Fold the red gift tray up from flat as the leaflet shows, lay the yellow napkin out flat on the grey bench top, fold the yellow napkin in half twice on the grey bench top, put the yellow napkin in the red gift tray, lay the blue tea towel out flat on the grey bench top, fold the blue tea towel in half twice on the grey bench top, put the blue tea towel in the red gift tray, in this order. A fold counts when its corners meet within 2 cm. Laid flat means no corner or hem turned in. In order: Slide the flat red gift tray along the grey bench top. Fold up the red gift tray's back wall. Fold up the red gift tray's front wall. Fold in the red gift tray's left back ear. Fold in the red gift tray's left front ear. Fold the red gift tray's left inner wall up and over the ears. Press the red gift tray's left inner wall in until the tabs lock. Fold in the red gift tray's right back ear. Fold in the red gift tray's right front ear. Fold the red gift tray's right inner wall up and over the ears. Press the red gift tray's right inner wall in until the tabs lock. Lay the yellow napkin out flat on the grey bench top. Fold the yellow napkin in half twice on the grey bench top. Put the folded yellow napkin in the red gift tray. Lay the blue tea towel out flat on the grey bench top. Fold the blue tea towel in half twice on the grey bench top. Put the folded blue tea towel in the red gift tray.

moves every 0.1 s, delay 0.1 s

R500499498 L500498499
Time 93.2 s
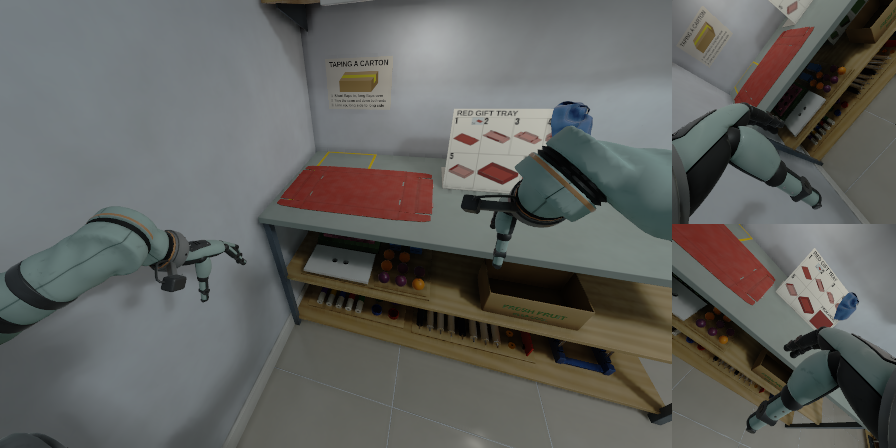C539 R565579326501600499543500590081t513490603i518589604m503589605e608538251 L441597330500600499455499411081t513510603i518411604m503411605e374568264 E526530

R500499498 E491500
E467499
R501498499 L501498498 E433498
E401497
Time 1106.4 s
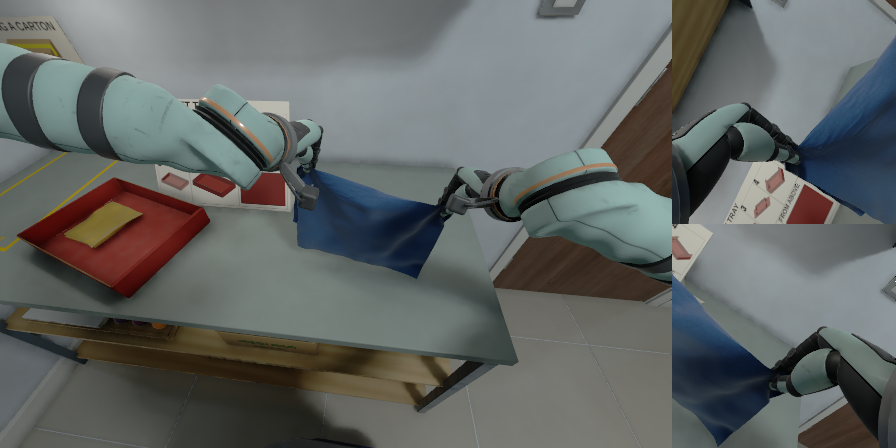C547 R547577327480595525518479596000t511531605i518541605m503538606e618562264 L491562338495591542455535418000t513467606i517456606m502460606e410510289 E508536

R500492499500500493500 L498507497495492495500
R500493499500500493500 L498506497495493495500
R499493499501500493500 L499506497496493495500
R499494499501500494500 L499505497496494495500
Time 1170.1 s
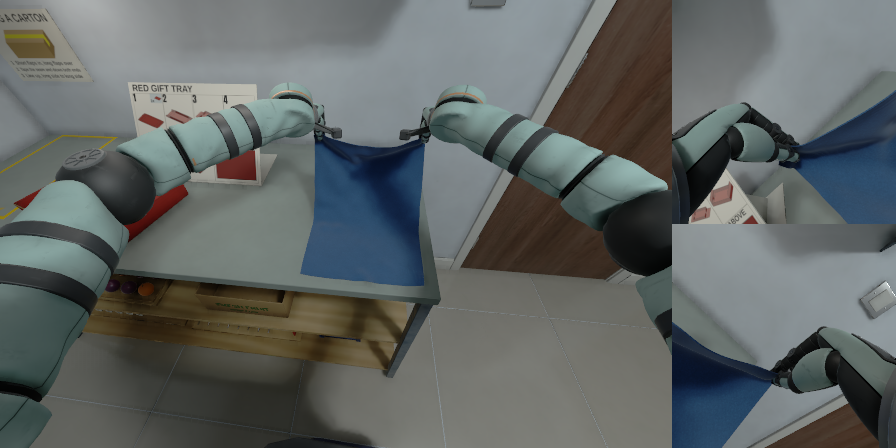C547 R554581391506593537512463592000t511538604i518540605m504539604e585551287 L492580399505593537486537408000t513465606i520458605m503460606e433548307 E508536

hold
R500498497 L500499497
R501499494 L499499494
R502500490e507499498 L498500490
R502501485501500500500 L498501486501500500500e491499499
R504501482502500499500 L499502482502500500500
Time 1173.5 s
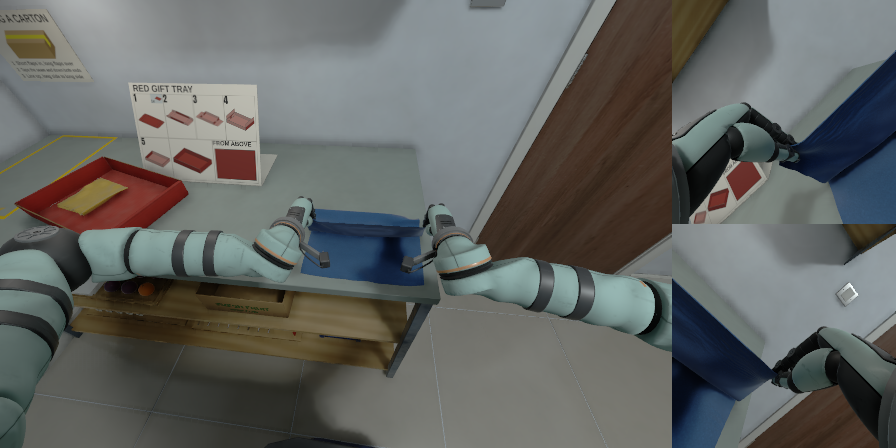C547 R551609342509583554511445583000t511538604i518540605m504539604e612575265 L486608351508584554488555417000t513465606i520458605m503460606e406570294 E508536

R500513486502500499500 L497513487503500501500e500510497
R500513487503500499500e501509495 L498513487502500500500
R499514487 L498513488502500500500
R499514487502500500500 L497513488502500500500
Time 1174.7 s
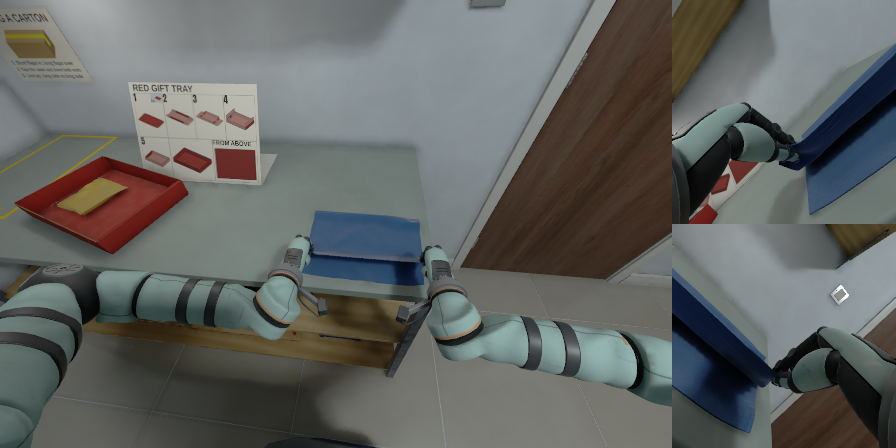C547 R550622331509579561510439578000t511538604i518540605m504539604e612586258 L485621339509579561489561422000t513465606i520459605m503460606e405581289 E508536

L499499500
hold
L499499500
R500501498 L499500499
R500502497501500499500 L499502497501500500500
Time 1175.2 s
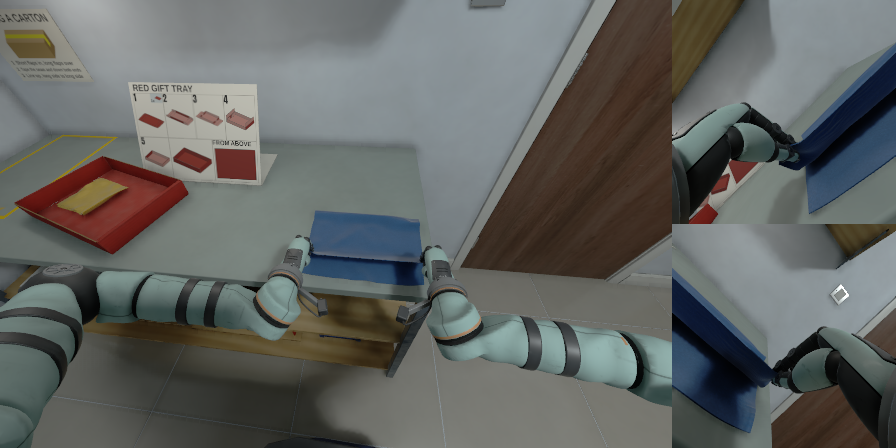C547 R549623330509579561510439578000t511538604i518540605m504539604e612586258 L485621339509579561489561422000t513465606i520459605m503460606e405582289 E508536

R500504495502500499500 L499505495502500500500e501502500
R499505494 L499506494503500501500
R499506494502501500500e498504499 L500506494
R500507494503501500500 L500506494502500500500
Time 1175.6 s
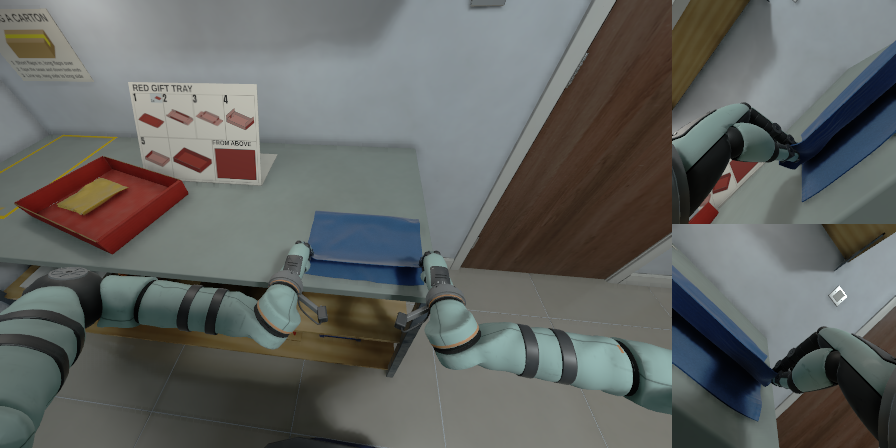C547 R549625328510577563510436576000t511538604i518540605m504539604e612588257 L485624337508577563488563424000t513465606i520459605m503460606e405584288 E508536

R500506494502500499500 L499505494503500500500
R499505494502500499500 L499505495503500500500
R499504495 L499505496
R499503495501500500500 L499503496501500500500
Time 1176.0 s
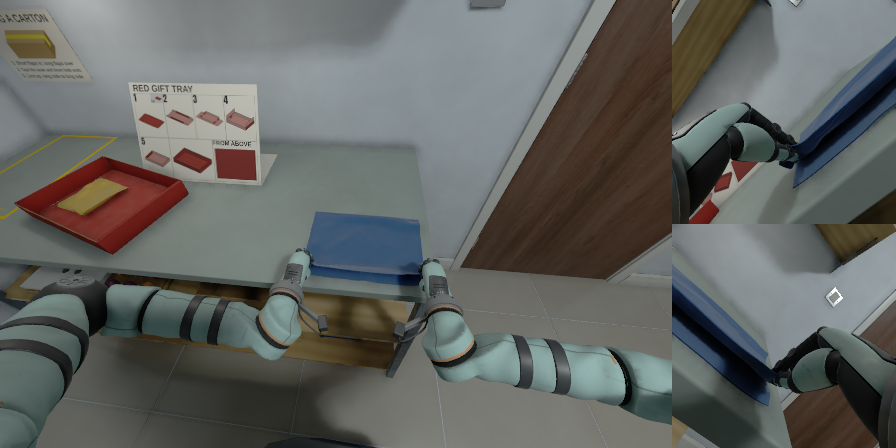C547 R549628327511575565510434575000t511538604i518540605m504539604e611590256 L484627335509575565489566426000t513465606i520459605m503460606e406586287 E508536

R500501497
hold
L500499499
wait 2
R500498499t504516493m500496498 L500498499
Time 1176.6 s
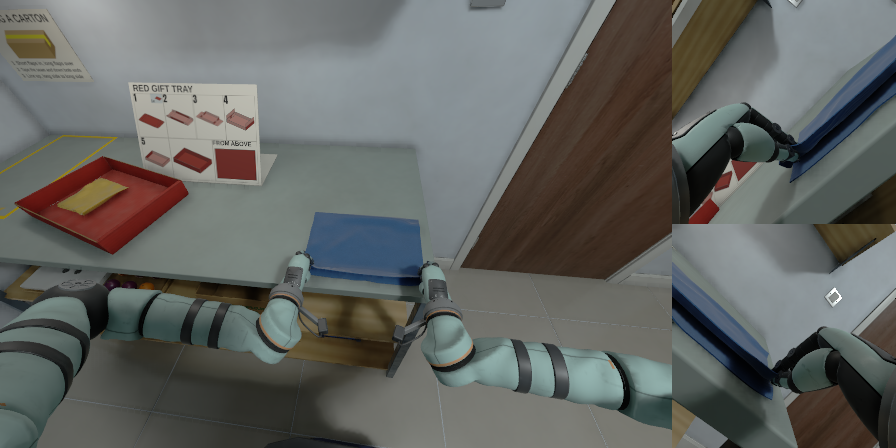C547 R549628326511575565510434574000t511538604i518540605m504539604e611591255 L484628334509575566489566426000t513465606i520459605m503460606e406587287 E508536

R500497499t503508496i499495497m500502499 L500497499t501485495i497507497m501502498
R500496499t502493500i500509501m500508500 L499496499t500503499i499494500m500489500
R500495499t502482501i500518501m500519501 L499495498t500515499i499483501m500484500
R501495498t503480501i500519501 L499495498t500517498i499482500m501485499
R500495498t502482500i500517499m500517500 L499495498t500516498i498486499m501487499
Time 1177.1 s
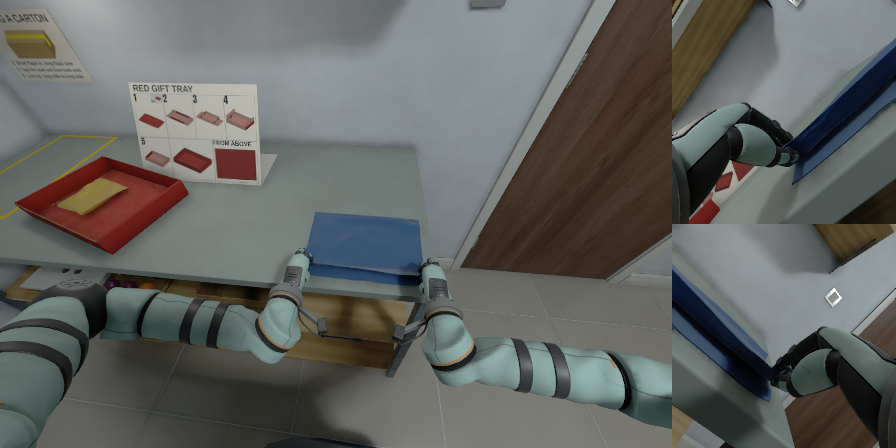C547 R549627326511575565510434574010t512528604i518551606m504550605e611591255 L484626334509575566489566426010t513471605i519449606m503449606e405587286 E508536

R499496497t501493500m500507500 L500496497t500507499i499494499m501494499
R499497495t500499500i500506499m500502500 L500497495i499499499m500497500
R499497494i500501500 L500497494t500500501i500501500
R499496494i500497501 L499497495
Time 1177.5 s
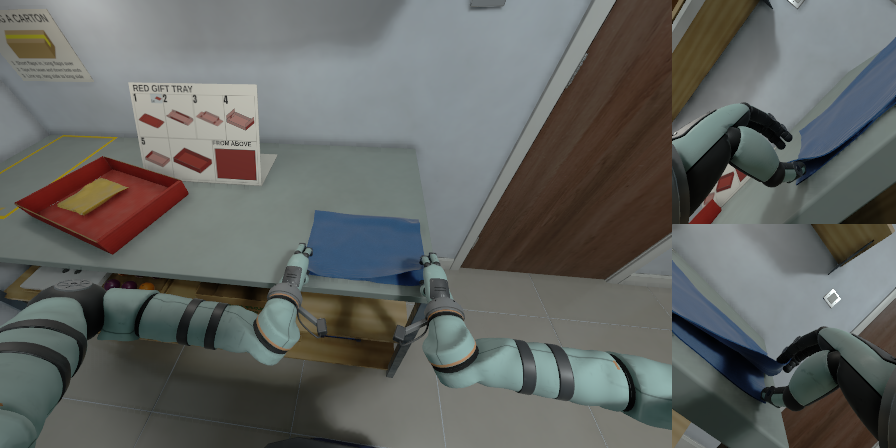C547 R549626324511575565510434574032t513518604i518564604m504561605e612591255 L484625333509575566489566426029t513481604i518440605m504440605e405587286 E508536

R499497494i500496501 L499496495
R500497494 L499496494
R500496493 L499495492
R499495491e502499499 L499494491e499499500
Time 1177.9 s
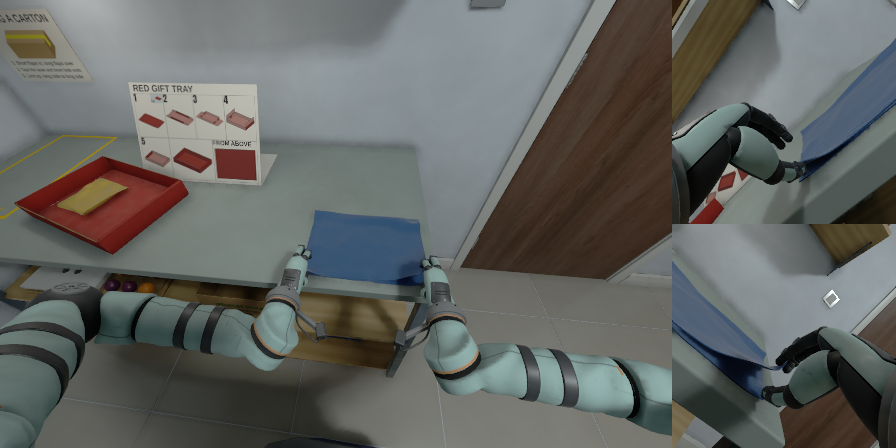C547 R548625322511575565510434574029t513519604i518560605m504560605e612592253 L484624330509575566489566426028t513481605i518441605m503440605e404588285 E508536

R499494490501500500500 L499495490
R499495489 L499495490
R498495489 L499495490
R498494489 L499495490
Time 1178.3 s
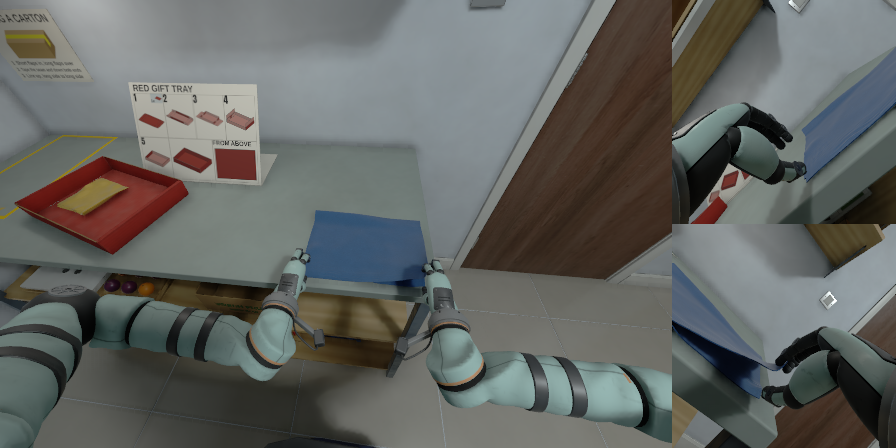C547 R548624318511574566510433574029t513519604i518560606m504560605e613592252 L483623327509575566489566426028t513481605i518441605m503440605e403588284 E508536

R497492487 L499493487
R497490486e501501497 L498490485
R498490485i500499500 L498489484
R499489485 L498488484
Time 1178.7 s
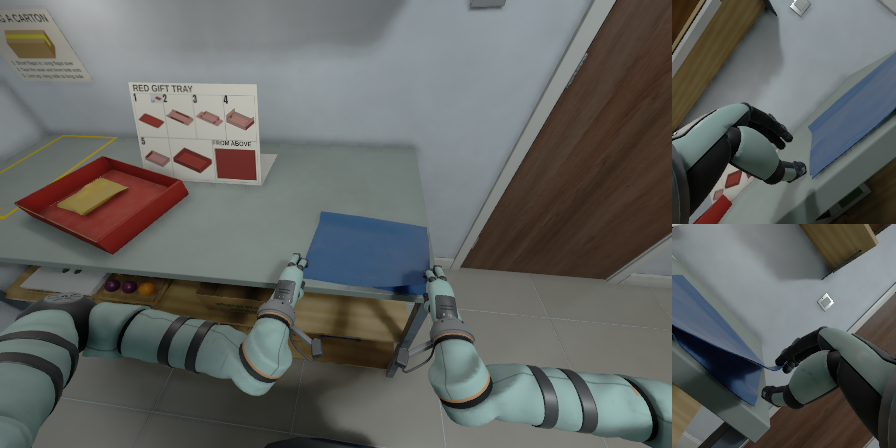C547 R547621313511574566510433574029t513519604i518560606m504560605e613593250 L483620322509575566489566426028t513481605i518441605m503440605e402589282 E508536

R498488484 L498488484e497501498
R498489485 L498489485
R499493491 L499493491
L499497497
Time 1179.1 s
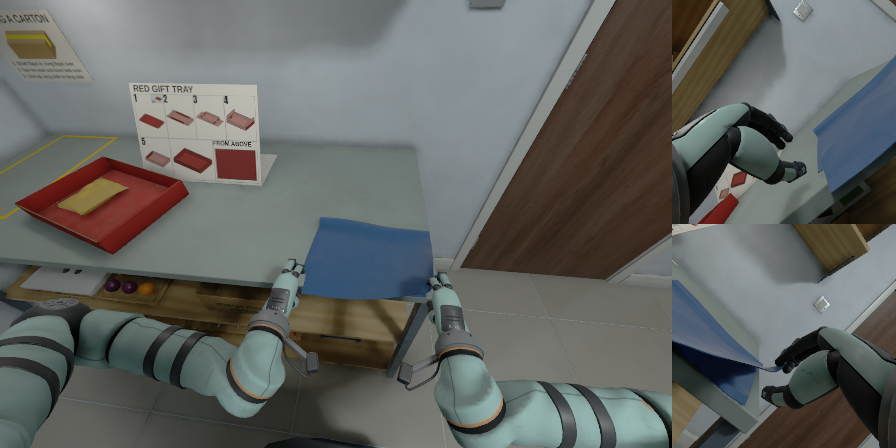C547 R546616306511575566510433574029t513519604i518559606m504560605e614595247 L482615315509575566489566426028t513481605i518441605m503440605e400591280 E508536

hold
hold
hold
hold
R500501498501500500500 L501502496502500499500t500505500i500495500m500495500
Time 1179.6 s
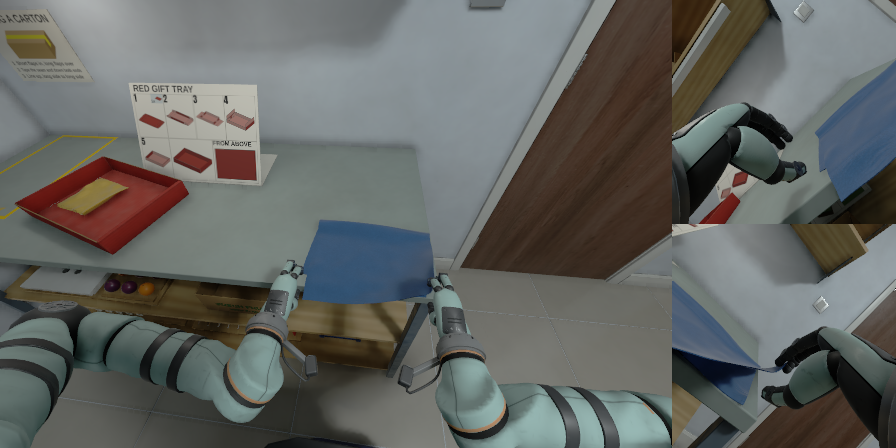C547 R546616306511574566510433574029t513519604i518559606m504560605e614595247 L481615315509575566489566426028t513481605i518441605m503440605e400591280 E508536

R500505498502500499500 L502506492505500499500t500510500i500490500m500490500
R499508497503500499500 L503509488507500499500
R499509497505500500500 L504511485509500499500i500494500
R500509497505500500500e499502500 L505512483510500499500
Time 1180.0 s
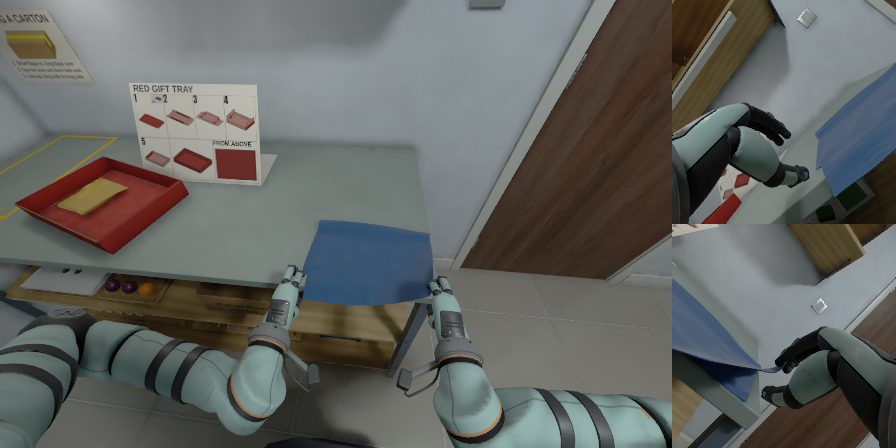C547 R546619306511572568509431572029t513519604i518559606m504560605e613596246 L482618312510570571490571431043t513488605i518433605m503432605e401594278 E508536

R500509497505500499500 L505512483510500499500
R499510497505500499500 L504512484510500499500
R499510497505500499500 L504513484509501499500e509513493
R500510497505500499500 L504513488509501499500
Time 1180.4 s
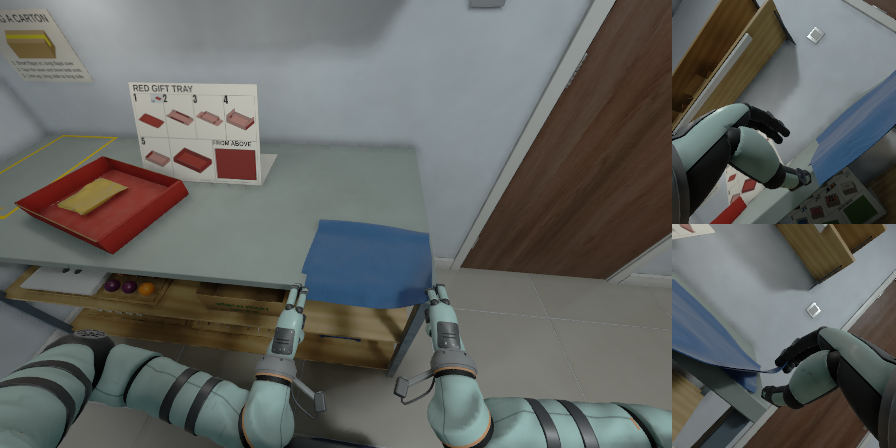C547 R546623305512567573509426566029t513519604i518559606m504560605e612598245 L484623305510558580491581442048t513491605i518430605m503430605e405602273 E508536

R500510496504500500500 L504513493510500498500
R499510496504500500500 L504513496510500498500
R499509497505499499500 L504513498509500499500
R499507497504499499500 L502510499507500499500
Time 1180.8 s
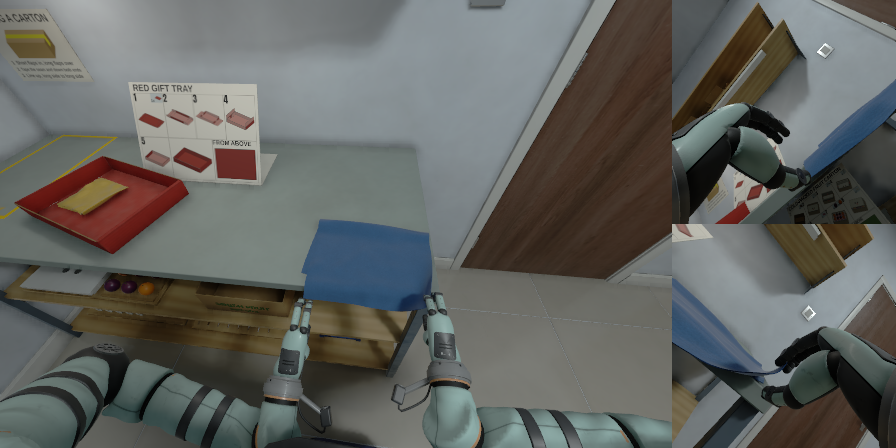C547 R546628304513561579508420560029t513519604i518559606m504560605e610601243 L486630302512544589493590457048t513491605i518430605m503430605e410609269 E508536

R500506497503500500500 L501506498505500499500
R500503498 L500502498503500500500
L500500499
hold
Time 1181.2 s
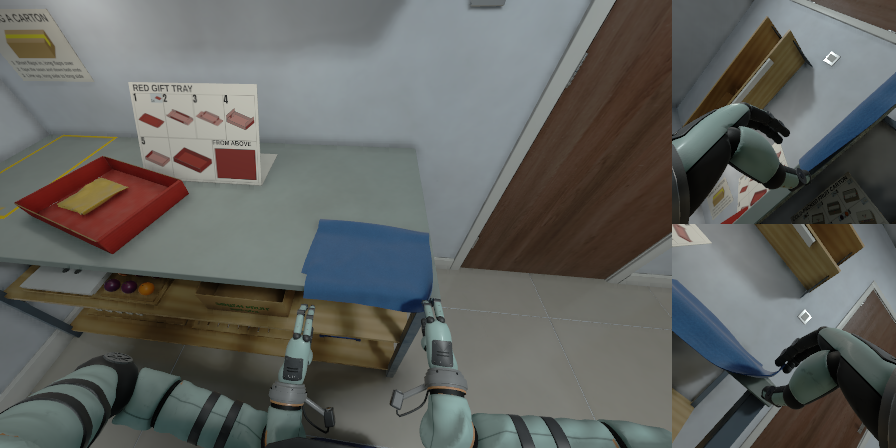C547 R546631304513557581507418557029t513519604i518559606m504560605e610603243 L487632302512537592494593463048t513491605i518430605m503430605e411610268 E508536

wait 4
R500499500
hold
hold
hold
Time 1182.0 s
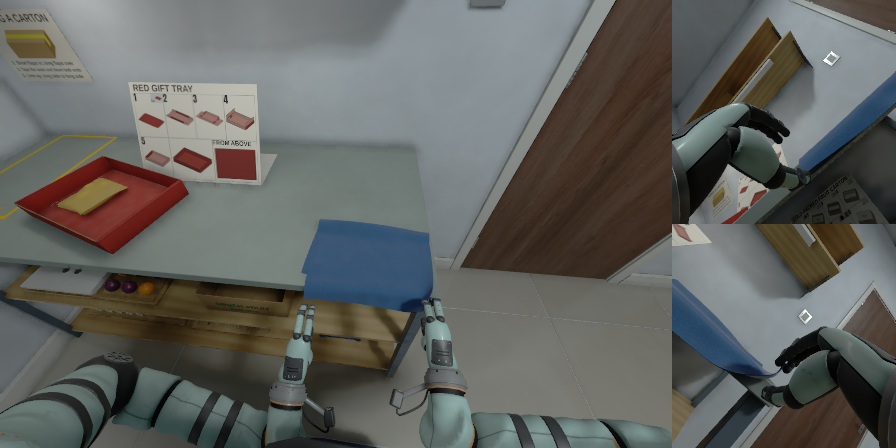C547 R546631304513557581507418557029t513519604i518559606m504560605e610603243 L487632302513538592494593463048t513491605i518430605m503430605e411610268 E508536

Ri500508500m500496501
Ri500509501
Ri500509501m500496501
Ri500509500m500494500
Ri500508499m500494499
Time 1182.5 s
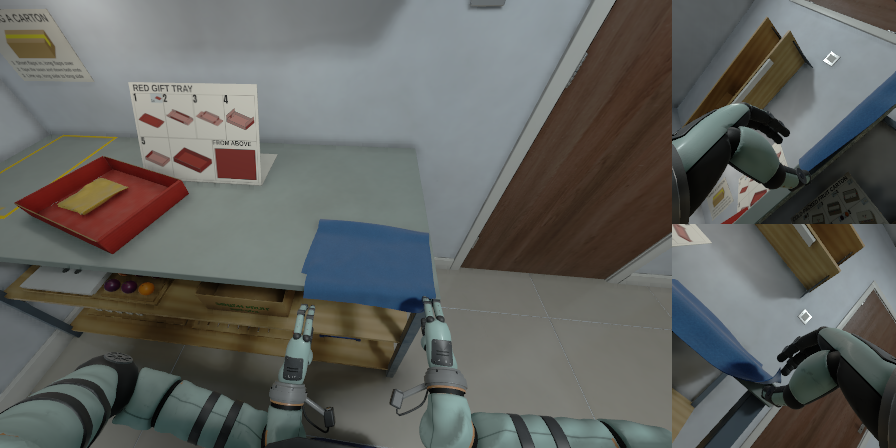C547 R546631304513558581507418557031t513519604i518570606m504555606e610603243 L487632302513538592494593463048t513491605i518430605m503430605e411610268 E508536

Ri500508499
Ri500506499
hold
hold
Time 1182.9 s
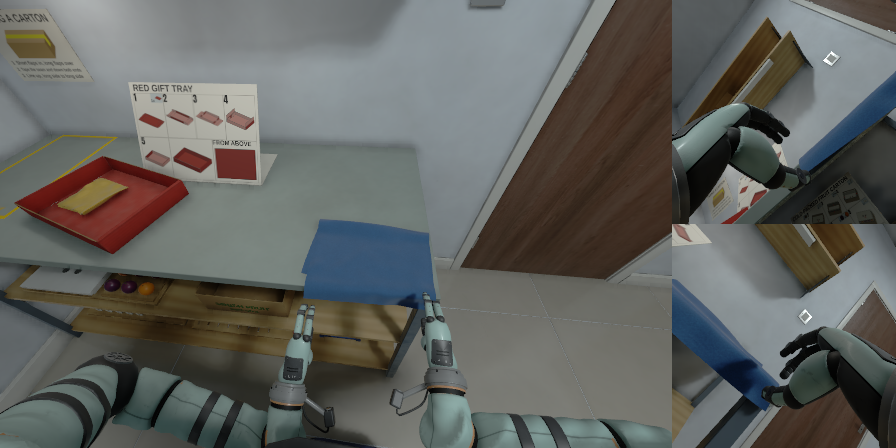C547 R546631304513558581507418557033t513519604i518578605m504550605e610603243 L487632302513538592494593463048t513491605i518430605m503430605e411610268 E508536

hold
hold
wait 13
R499501498504500499500t500495500i500486500m500512500 L500499503t500502500i500498500m500498500
R498504496508500499500t500489500i500492500m500520500e494505500 L501499506t500507500i500493500m500493500
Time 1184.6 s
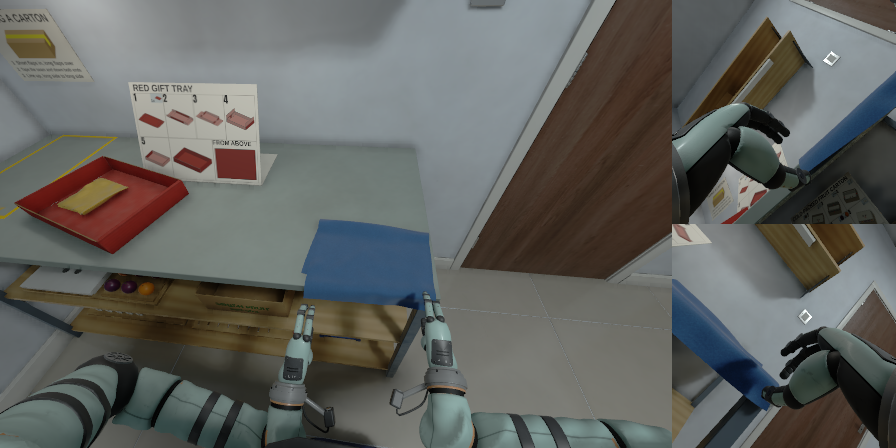C547 R546631304513555582507417555034t513518604i518576605m504552605e609603242 L487632302513538592494593463049t513491605i518430605m503430605e411610268 E508536

R499505495510500499500t500484500i500501500m500524500 L501499507
R500505495510500499500i500507500 L500499507e502496507
R499506495510500499500 L500499507
R498505495509500498500 L501499506
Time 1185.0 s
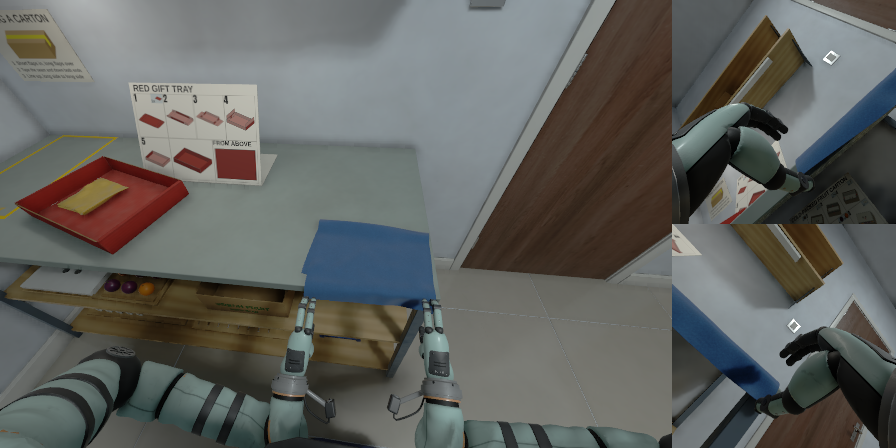C547 R545634302514542590506409542060t513503605i518576605m504575605e606607241 L487633306513538592494593463061t513497605i518424605m503424605e412609270 E508536

R499502496505500499500 L501498503
R500500498502500500500 L500498501
hold
hold
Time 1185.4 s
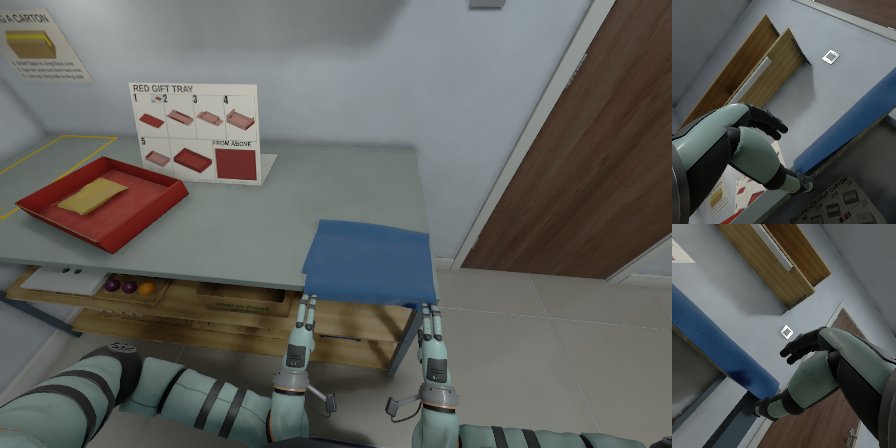C547 R545635302514537592504407537062t513502604i518576605m504576605e605608240 L487633307513538592494593463062t513498605i518424605m503423605e412609271 E508536

hold
R500499501 L500499501
R500500503 L500499504
R500500504 L501499505
R501499504 L501499505
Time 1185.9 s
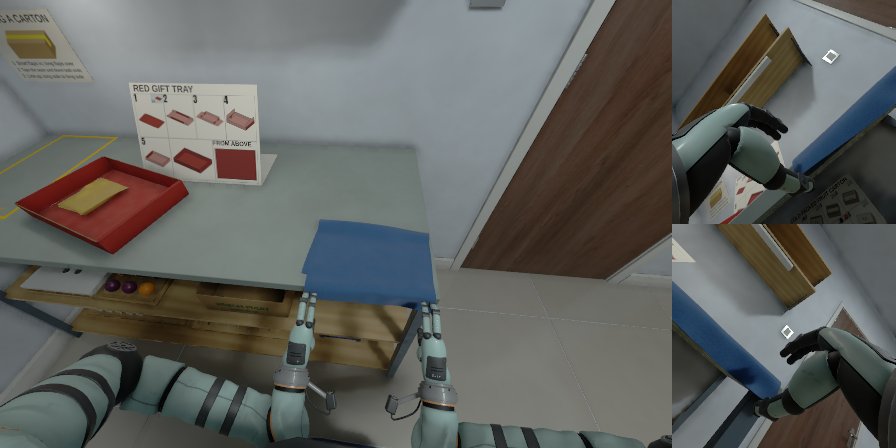C547 R545635303514538592504407537062t513502604i518576605m504576605e605608241 L488633309513538592494593463062t513498605i518424605m503423605e413608272 E508536

R501499504 L500498504
R501500504 L500498504
R500500503 L500499505
R500500503 L501499505
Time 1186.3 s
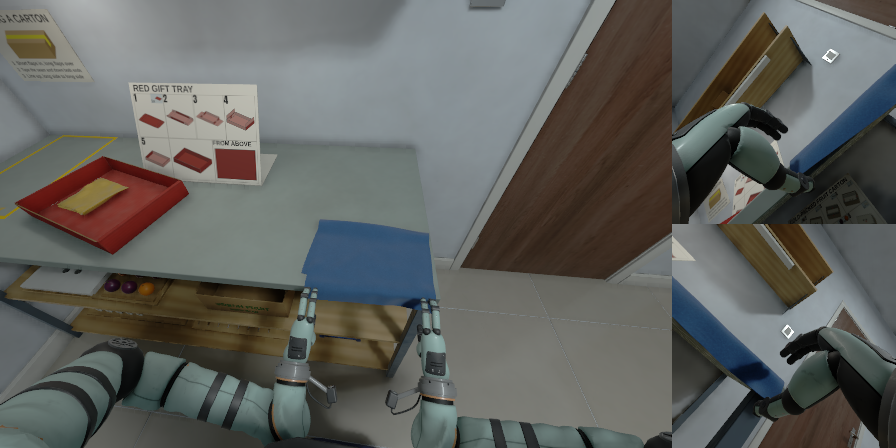C547 R545636305514538592505407537062t513502604i518576605m504576605e605608241 L488633311513538592494593463062t513498605i518424605m503423605e413608273 E508536

R500499504 L501499505
R501499504 L501499505
R501499504 L501499505
R500500504 L501499505
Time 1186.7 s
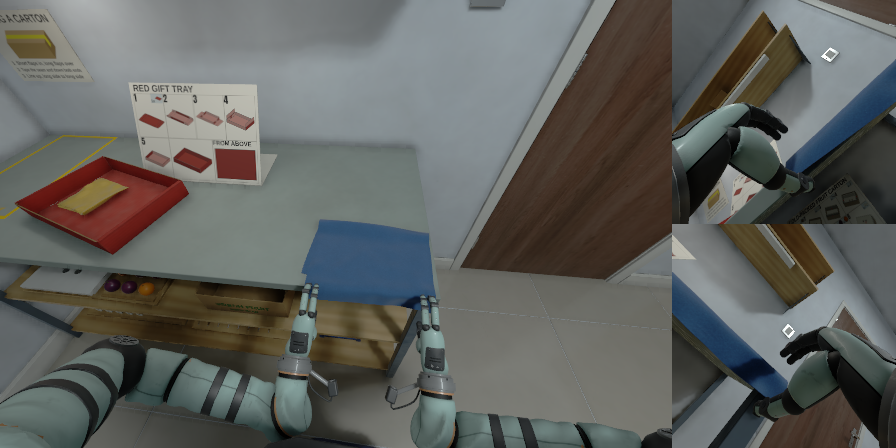C547 R546636307514537592505407537062t513502604i518576605m504576605e604608242 L488633314512538592494593463062t513498605i518424605m503423605e413607274 E508536

R500500504 L500499504
R501499504 L500498503
R501498504e499497506 L500498504
R501498504 L500499504
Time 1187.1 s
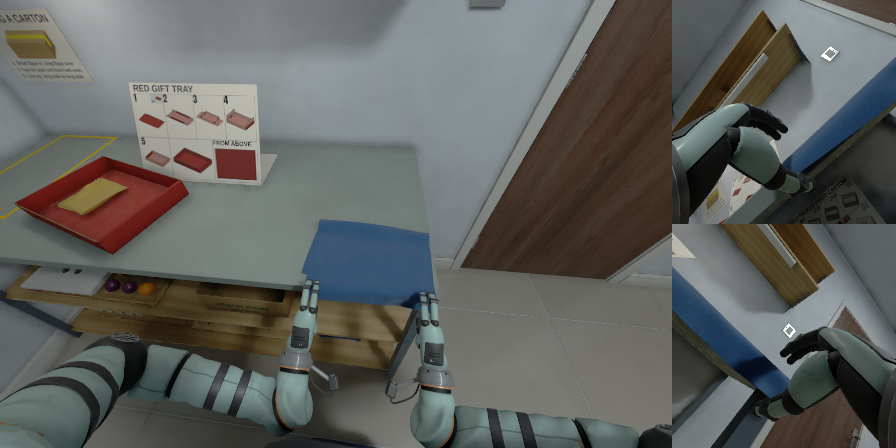C547 R546636309514538592505407537062t513502604i518576605m504576605e604607243 L489633316513538592494593463062t513498605i518424605m503423605e414607274 E508536

R500499505 L501499504
R500499505 L501498503e503497506
R500499504 L501498503
R501499504 L501498504
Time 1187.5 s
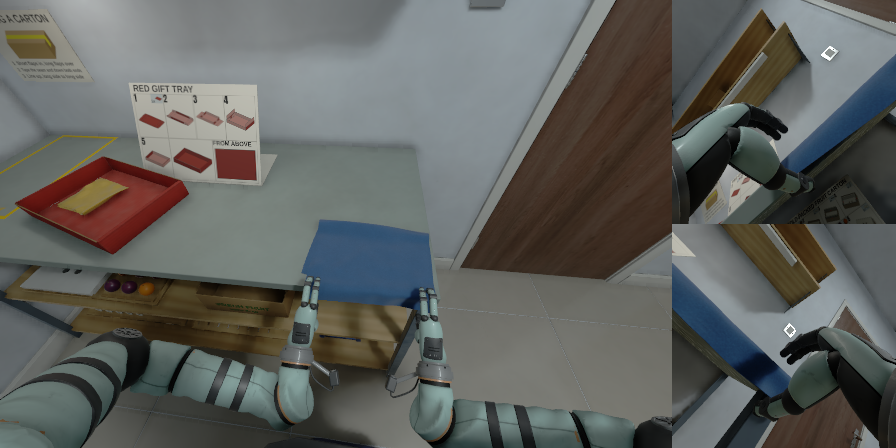C547 R546636312514538592504407537062t513502604i518576605m504576605e604606245 L489633318513538592494593463062t513498605i518424605m503423605e415606276 E508536

R501498505 L500498504
R500498505 L500499504
R500499505 L500499504
R500499505 L500498504
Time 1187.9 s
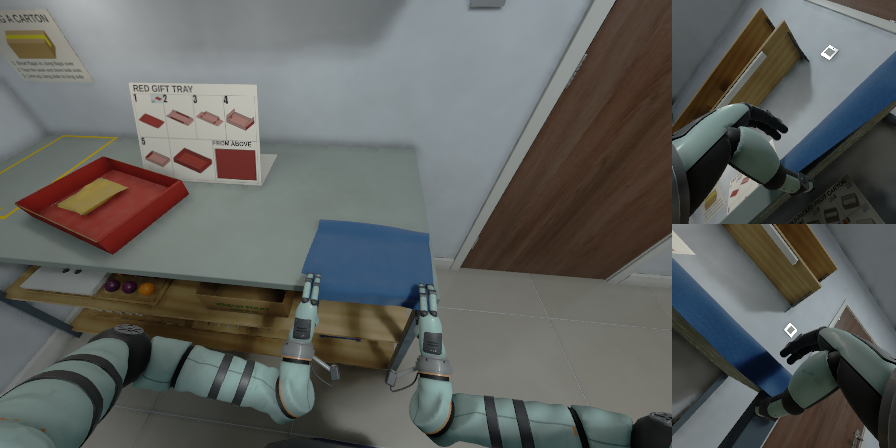C547 R547636314514538592504407537062t513502604i518576605m504576605e603606246 L489633320513538592494593463062t513498605i518424605m503423605e415605277 E508536

R500498505 L500498504
R500496502 L500497502
R500495499 L500495500
R500494498 L500494499
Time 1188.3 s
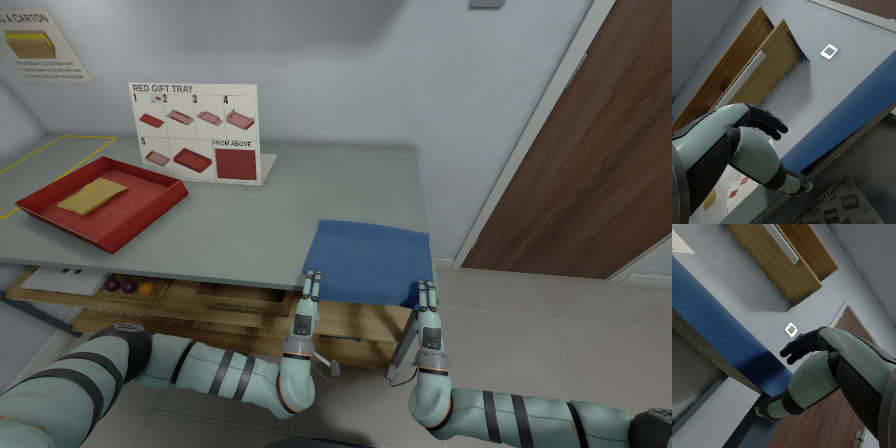C547 R547636315514538592505407537062t513502604i518576605m504576605e603606247 L489632321512538592494593463062t513498605i518424605m503423605e415605278 E508536

R500493498 L500494499
R500493498 L500494499
R501493498 L500494499
R501493498 L500493499
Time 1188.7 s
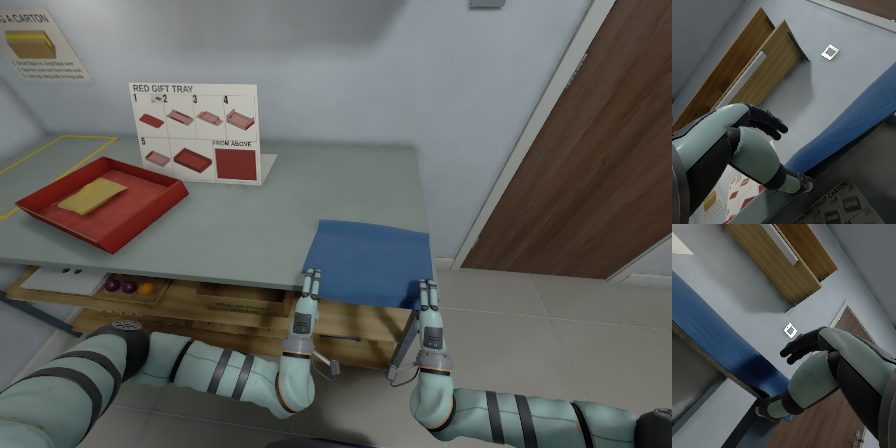C547 R547634315514538592505407537062t513502604i518576605m504576605e604605247 L489630321513538592494593463062t513498605i518424605m503423605e414604278 E508536

R500493498 L499494499
R499493498e501497504 L499494499
R499493497 L500494499
R499493497 L500495499
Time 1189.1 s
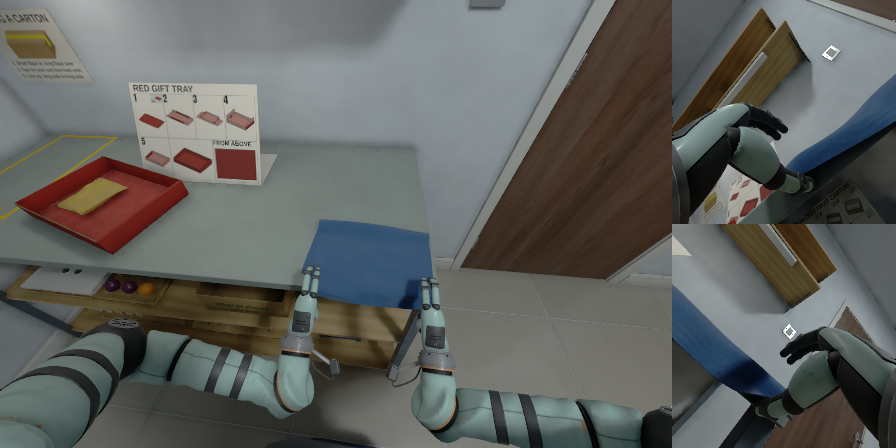C547 R547631314514538592504407537062t513502604i518576605m504576605e605604247 L489628321513538592494593463062t513498605i518424605m503423605e414603278 E508536

R500493497 L500495499
R500493497 L500494499
R500493498 L500494499
R500493498 L500494499
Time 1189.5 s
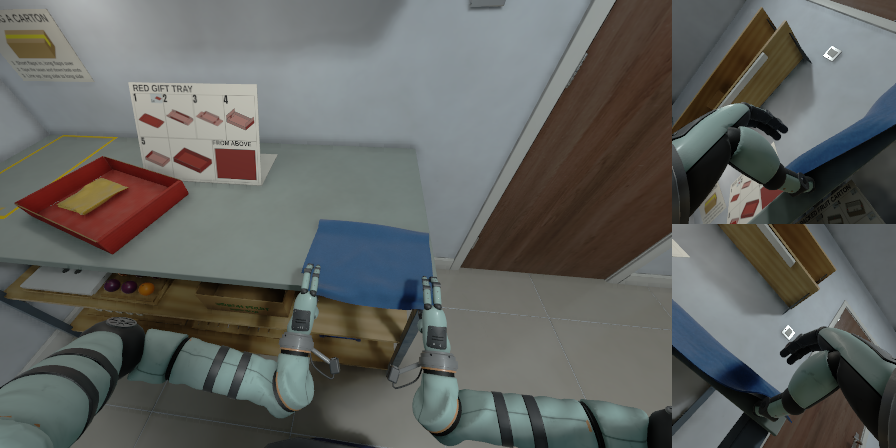C547 R547628313514538592505407537062t513502604i518576605m504576605e606603247 L489626321512538592494593463062t513498605i518424605m503423605e413602279 E508536

R499493497 L500494499
R499493497 L500494499
R500493497 L499494499
R500493497 L499495499
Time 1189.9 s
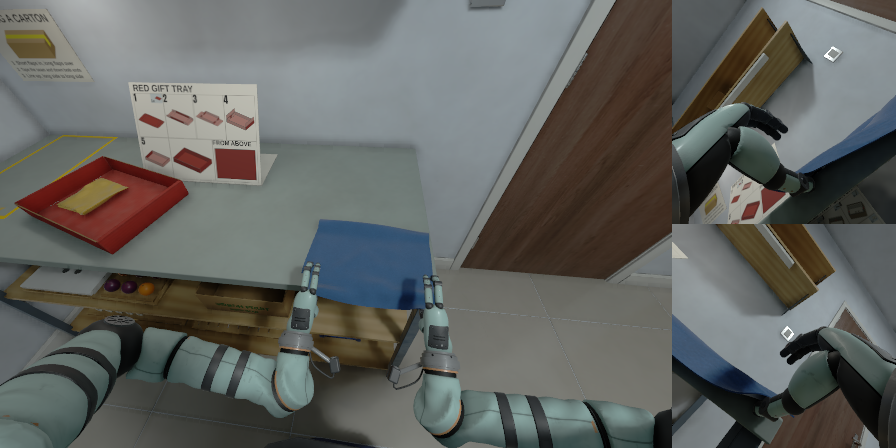C547 R547626312514538592505407537062t513502604i518576605m504576605e607602247 L489624321513538592494593463062t513498605i518424605m503423605e412602279 E508536

R499494497 L500495499e501496504
R499494498 L500494499
R500493498 L500494499
R500495498 L500496499
